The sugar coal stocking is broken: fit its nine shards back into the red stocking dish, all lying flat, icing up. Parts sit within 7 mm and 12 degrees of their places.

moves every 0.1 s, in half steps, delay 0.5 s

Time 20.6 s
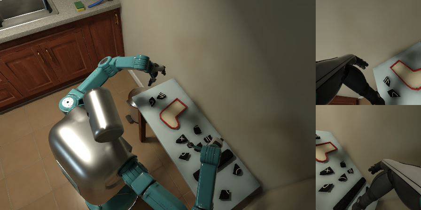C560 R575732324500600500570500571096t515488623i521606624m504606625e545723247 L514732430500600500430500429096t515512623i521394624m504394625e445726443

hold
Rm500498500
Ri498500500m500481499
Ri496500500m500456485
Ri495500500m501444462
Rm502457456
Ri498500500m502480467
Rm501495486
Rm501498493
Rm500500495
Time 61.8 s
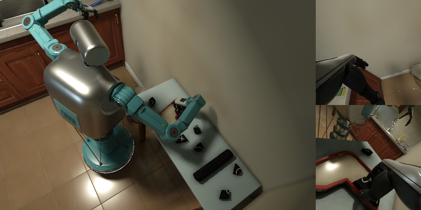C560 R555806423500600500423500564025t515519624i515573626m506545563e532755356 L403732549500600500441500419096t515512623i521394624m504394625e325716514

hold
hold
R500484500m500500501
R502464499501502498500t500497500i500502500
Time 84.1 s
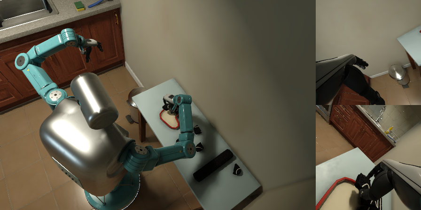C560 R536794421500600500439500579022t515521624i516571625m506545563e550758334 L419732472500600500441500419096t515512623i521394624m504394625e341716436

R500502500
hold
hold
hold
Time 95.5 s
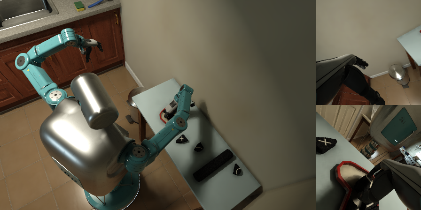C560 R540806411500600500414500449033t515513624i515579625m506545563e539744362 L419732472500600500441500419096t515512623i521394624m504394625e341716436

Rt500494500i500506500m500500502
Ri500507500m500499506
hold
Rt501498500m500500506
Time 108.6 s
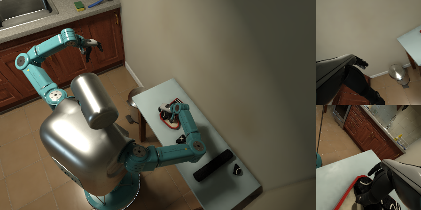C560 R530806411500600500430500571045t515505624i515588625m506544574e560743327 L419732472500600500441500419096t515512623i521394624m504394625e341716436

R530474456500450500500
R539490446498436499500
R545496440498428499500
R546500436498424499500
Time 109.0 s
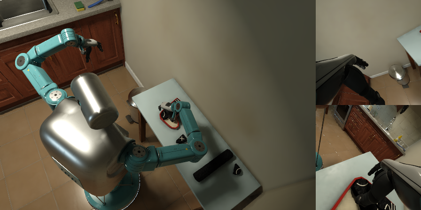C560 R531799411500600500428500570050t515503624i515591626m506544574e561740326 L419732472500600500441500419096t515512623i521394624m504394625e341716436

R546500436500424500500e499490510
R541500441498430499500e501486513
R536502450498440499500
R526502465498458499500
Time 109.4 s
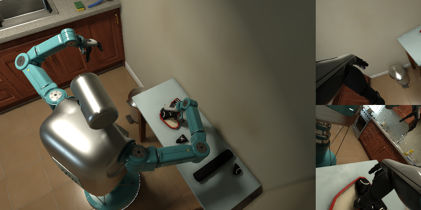C560 R537792402500600500409500542059t515497624i515597625m506544574e562737325 L419732472500600500441500419096t515512623i521394624m504394625e341716436

R516502477498474499500
R507502488499488498500
hold
R500500500
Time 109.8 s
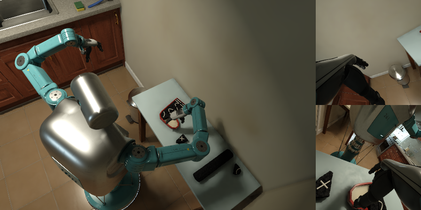C560 R546792389500600501401500489059t515497624i515597625m506544574e562736326 L419732472500600500441500419096t515512623i521394624m504394625e341716436

hold
hold
B497492500
B491478500
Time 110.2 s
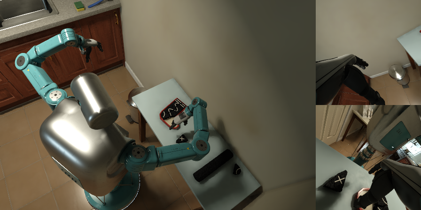C560 R550792383500600501405500467059t515497624i515597625m506544574e562735326 L419732472500600500441500419096t515512623i521394624m504394625e341716436

B487469500
B487470500
B491481500
hold
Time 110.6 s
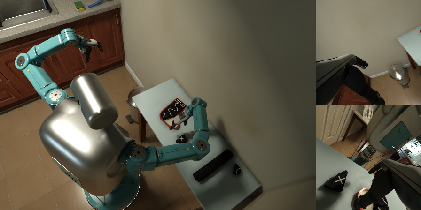C560 R550792383500600500405500467059t515497624i515597625m506544574e562735327 L419732472500600500441500419096t515512623i521394624m504394625e341716436

hold
hold
hold
hold
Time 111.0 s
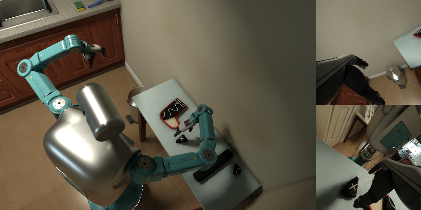C560 R557792371500600501405500468059t515497624i515597625m506544574e568735316 L427732459500600500441500419096t515512623i521394624m504394625e347716426

hold
hold
R500516500
R500532500
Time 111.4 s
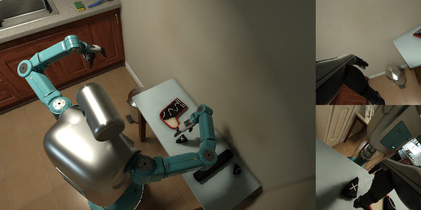C560 R557792371500600500405500467059t515497624i515597625m506544574e569735315 L426732460500600500441500419096t515512623i521394624m504394625e348716424

R499538502
R499534502
R500524500
R500512500
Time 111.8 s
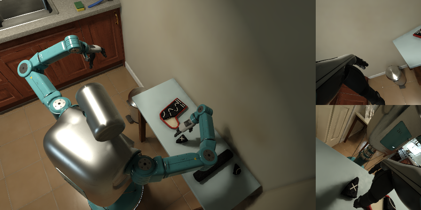C560 R557792371500600500405500467059t515497624i515597625m506544574e569735315 L426732460500600500441500419096t515512623i521394624m504394625e348716424

R500506500
R500504500
hold
hold
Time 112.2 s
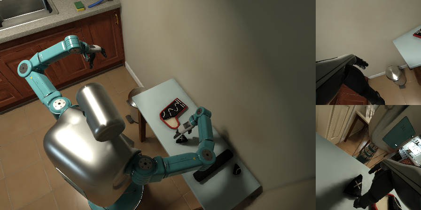C560 R557800371500600500405500467059t515497624i515597625m506544574e568738316 L426732460500600500441500419096t515512623i521394624m504394625e348716424

hold
R500508494
R499516487
R498524485
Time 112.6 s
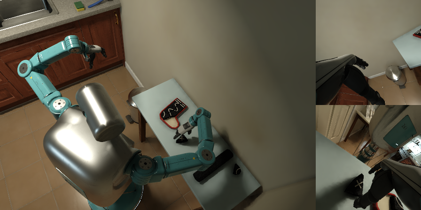C560 R557801371500600500405500467059t515497624i515597625m506544574e568739316 L426732460500600500441500419096t515512623i521394624m504394625e348716424

R499526487t500503500i500497500
R500524494i500498500
R499518498t500507501i500493501m500500498
R498510499t500501500i500499500m499500500
R500504500t500505501i500495501m500500499
Rt500499499i500501499m500500501
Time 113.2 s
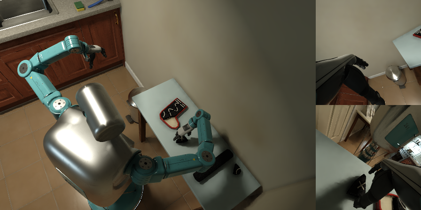C560 R556804369500600500405501467059t515497624i515597625m506544574e568740314 L426732460500600500441500419096t515512623i521394624m504394625e348716424

Rt500502500i500498500
Rt500498499i500502499
Rt500504500i500496500
hold
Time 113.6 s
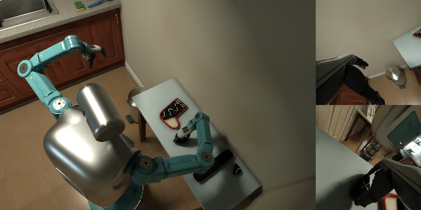C560 R556808369500600500405500467051t515502625i516592626m506544573e567742314 L426732460500600500441500419096t515512623i521394624m504394625e348716424

Rt500505500i500495500
Rt500504500i500496500
Rt500502500i500498500
Rt500507500i500493500m500500498
Rt500512500i500488500m500500497
Rt500513500i500487500
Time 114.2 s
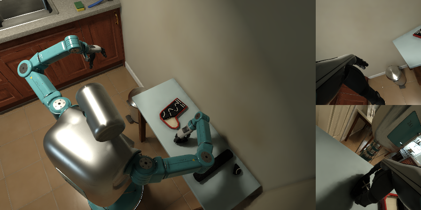C560 R556808369500600500405500467047t515504625i516589626m506544574e567742314 L426732460500600500441500419096t515512623i521394624m504394625e348716424

Rt501514500i501486500m500500497
Rm500500497
Rm500500497
Rm500500497
hold
R500498500t500514499m500500497
R500488500
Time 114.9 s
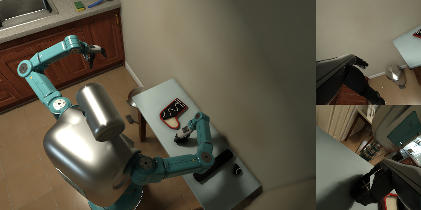C560 R556808369500600500405500467043t515507625i515586626m506544571e567742314 L426732460500600500441500419096t515512623i521394624m504394625e348716424

R500472500m500500497
R500454500
R499442502e510470494
R499442504499508502500m500501498
R498450508498520501500
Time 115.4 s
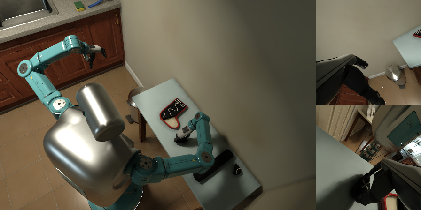C560 R556808369500600500405500467043t515507625i515586626m506544567e567742314 L426732460500600500441500419096t515512623i521394624m504394625e348716424

R494470515500536500500
R490486520500552500500
R489496526500566500500
R488500530500576500500
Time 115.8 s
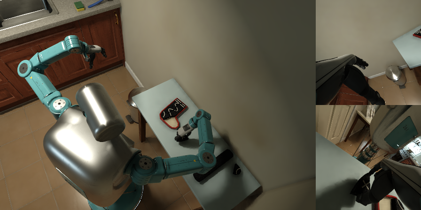C560 R556800369500600500405501467043t515507624i515587626m506544564e569738313 L426732460500600500441500419096t515512623i521394624m504394625e348716424

R487500532502580501500e506494456
R488500530502580501500e504490453
R488500530502580501500e503490457
R485500531502580501500
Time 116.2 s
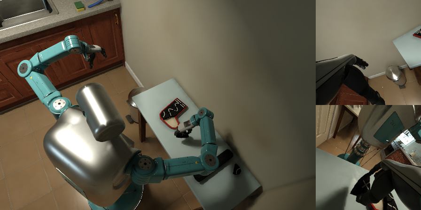C560 R555792372500600500400500492044t515507624i515587626m506545562e570736309 L426732460500600500441500419096t515512623i521394624m504394625e348716424

R485500531502580501500
R487500532502580501500
R485500531500580500500
R485500531500578500500
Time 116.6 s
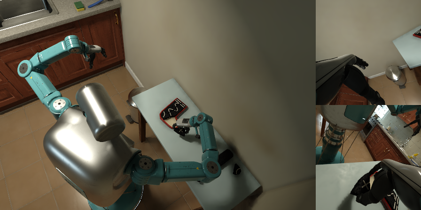C560 R553792378501600499412501547044t515507624i515587626m506545562e571735300 L426732460500600500441500419096t515512623i521394624m504394625e348716424

R485500531502578499500
R487500532502580499500
R487498534502582499500
R487500534500582500500
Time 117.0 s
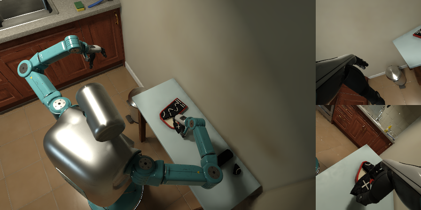C560 R550792385500600499453501588044t515507624i515587626m506545562e571733295 L426732460500600500441500419096t515512623i521394624m504394625e348716424

R487500532500580500500e480528582
R487502532501580498500e474526590
R488506530501574498500t502513499
R487514524498564499500
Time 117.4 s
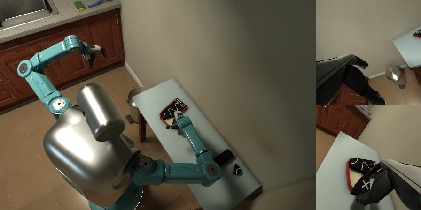C560 R547792391500600499509501600044t515507624i515587626m506545562e571736299 L426732460500600500441500419096t515512623i521394624m504394625e348716424

R491524516498548499500
R495530511499530498500
R497524505501514498500
R498514501500504500500
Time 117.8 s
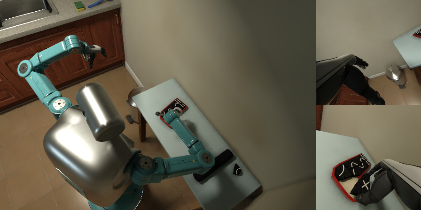C560 R544792398500600500563500578044t515507624i515587626m506545562e567743315 L426732460500600500441500419096t515512623i521394624m504394625e348716424

R500508500
hold
hold
hold
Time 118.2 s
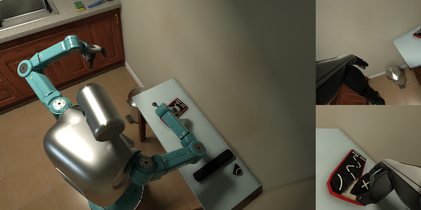C560 R543797402500600500587500550044t516507624i515587626m506545562e560749327 L426732460500600500441500419096t515512623i521394624m504394625e348716424

R499500496
R498504493
R497510495t500513500
R498516499
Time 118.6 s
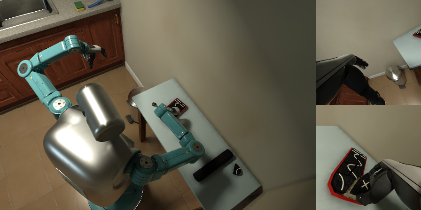C560 R542799403500600500588500548044t516507624i515587626m506545562e559750328 L426732460500600500441500419096t515512623i521394624m504394625e348716424

R498514506
R500510508
R501506504
R500506500
R500510500
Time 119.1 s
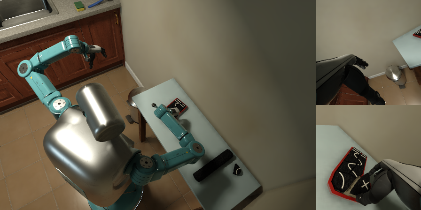C560 R542800402500600500587500548044t516507624i515587626m506545562e559750327 L426732460500600500441500419096t515512623i521394624m504394625e348716424

R500512500
R498510499
R498504499
hold
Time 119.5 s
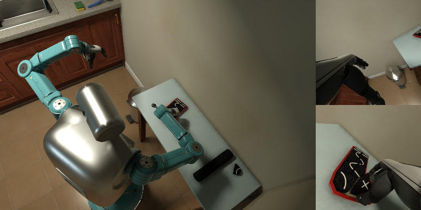C560 R542802403500600500587500548044t516507624i515586626m506545562e558751328 L426732460500600500441500419096t515512623i521394624m504394625e348716424

hold
R500504500
R500508500e502496501
hold
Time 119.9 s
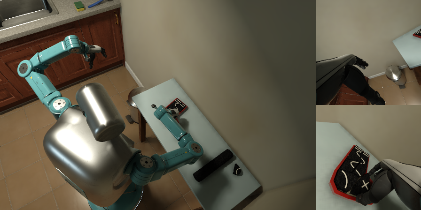C560 R542804403500600500587500548044t516507624i515586626m506545562e558752328 L426732460500600500441500419096t515512623i521394624m504394625e348716424

R499502502t500510500i501490500
Rt500503500i500497500
Rt500499500i500501500
Rt500499500i500501500
Rt500498500i500502500
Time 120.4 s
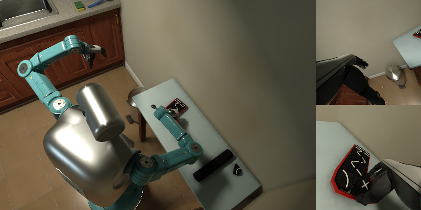C560 R542805403500600500587500549044t516507624i515586626m506545562e558752328 L426732460500600500441500419096t515512623i521394624m504394625e348716424

Rt500498500i500502500
Rt500494500i500506500m500500502
Rt500494500m500499506
Rm500498507
Ri500502500m500499508
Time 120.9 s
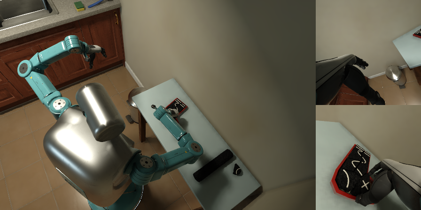C560 R541806403500600500587500548046t516505624i516588626m506545562e558752328 L426732460500600500441500419096t515512623i521394624m504394625e348716424

Rm500500506
hold
Rm500500502
Rm500500501
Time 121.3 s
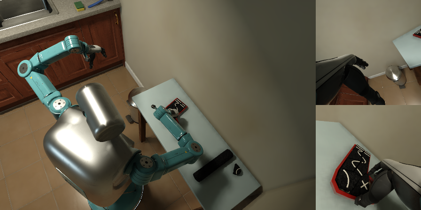C560 R541806403500600500587500548053t516500624i515593626m506544565e558752328 L426732460500600500441500419096t515512623i521394624m504394625e348716424

Rm500500501
R500498500
R500482500
R502464499500498500500t500503500i500499500
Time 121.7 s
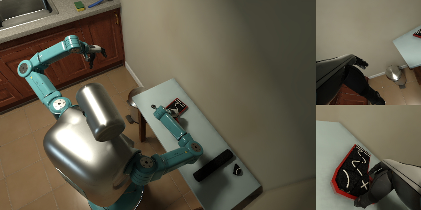C560 R541806403500600500587500548056t516499624i515595626m506543573e558752328 L426732460500600500441500419096t515512623i521394624m504394625e348716424

R511448490t500505500i500496500
R524442480500498500500
R548456461500494500500i500497500
R569474442500490500500i500501500e541466416
R588488426500490500500t500505500i500496500m500500499e542464389
R599496417500488500500t500501500i500499500m500500501e534464374
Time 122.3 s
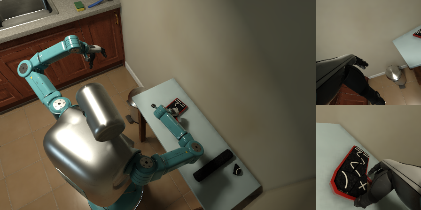C560 R542802403500600500587500549055t516499624i515595626m506543574e559751328 L426732460500600500441500419096t515512623i521394624m504394625e348716424

R604500412500488500500t500503500m500501500e521462369
R604500412499488502500t500498500i499500500m500500501e507458373
R604500412499488502500i500499500e497454387
R604500412500488500500
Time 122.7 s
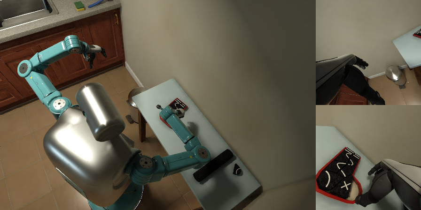C560 R551793395500600500585500553049t516503624i515591626m506543574e565745317 L426732460500600500441500419096t515512623i521394624m504394625e348716424

R604500412500488500500
R604500412500488500500t499500500
R604500412500488500500
R604500414500488500500
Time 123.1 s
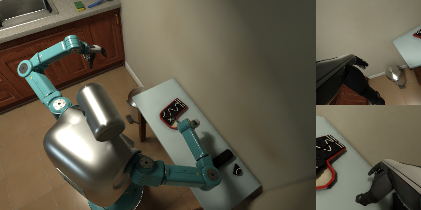C560 R573792377500600500580500560046t516506624i515590626m506544574e570736290 L426732460500600500441500419096t515512623i521394624m504394625e348716424

R604500414500486500500
R604500412501486498500
R604500412501488498500
R602502413500488500500
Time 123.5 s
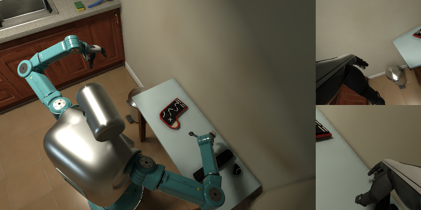C560 R595792358500600500574500567047t516504624i515589626m506544575e567728270 L426732460500600500441500419096t515512623i521394624m504394625e348716424

R593510423500488500500
R580520434501490498500
R556532453499492498500
R535538470
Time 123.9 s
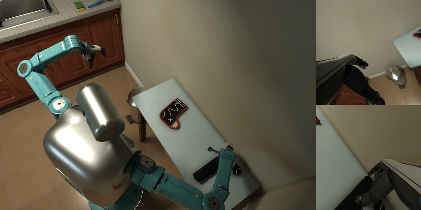C560 R617792339500600500567500574047t515504624i515589626m506544575e563723262 L426732460500600500441500419096t515512623i521394624m504394625e348716424

R516532486
R505520495
R500510500
R500504500500500500500
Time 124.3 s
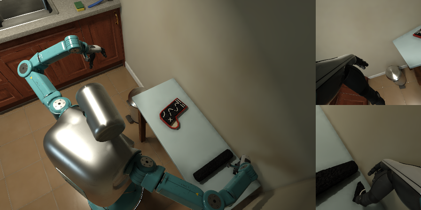C560 R637794322499600501561500579047t515504624i515589626m506544575e565726266 L426732460500600500441500419096t515512623i521394624m504394625e348716424

hold
hold
R497508505
R491516510500498500500
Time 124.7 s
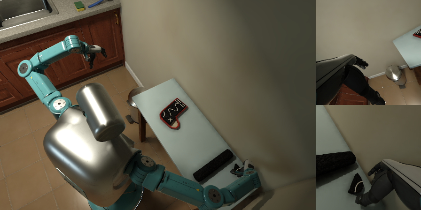C560 R641801318500600500560500580047t515504624i515589626m506544575e567731271 L426732460500600500441500419096t515512623i521394624m504394625e348716424

R491524512
R493528511t500502500
R497526505t500504500i499497500
R498518501e502502507
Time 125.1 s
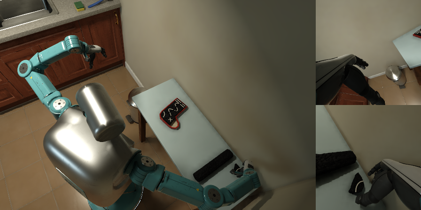C560 R641801318500600500560500580047t515504624i515589626m506544575e567731271 L426732460500600500441500419096t515512623i521394624m504394625e348716424

R498510499i500497500
Ri501500500m500500499
Rt501506500i501495500m500500498
Rt500503500i500497500m500500499
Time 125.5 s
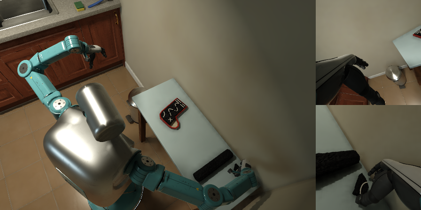C560 R640806320500600500559500581047t515504624i515589626m506544575e567733272 L426732460500600500441500419096t515512623i521394624m504394625e348716424

Rt500504500i500497500
Rt500503500i500496500m500500501
Rt500503500
Rt500503500i500496500
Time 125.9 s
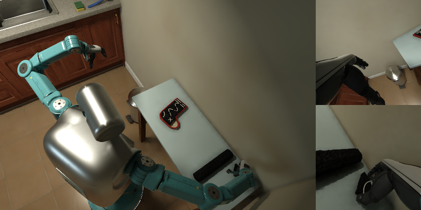C560 R639808320500600500559500581042t515508624i515586626m506544575e567733273 L426732460500600500441500419096t515512623i521394624m504394625e348716424

Rt500501500i500498500
Rt500506499i500493499m500500498
Rt501511499i501489499m500500497
Rt501513498i501488498
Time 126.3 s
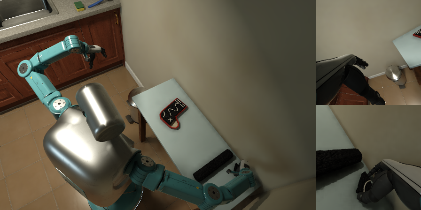C560 R639808320500600500559500581036t515512624i515582626m506544574e567733273 L426732460500600500441500419096t515512623i521394624m504394625e348716424

Rt501514498i501486498m500500497
Rt501514498m500500497
Rm500500497
Rm500500497
R500498500
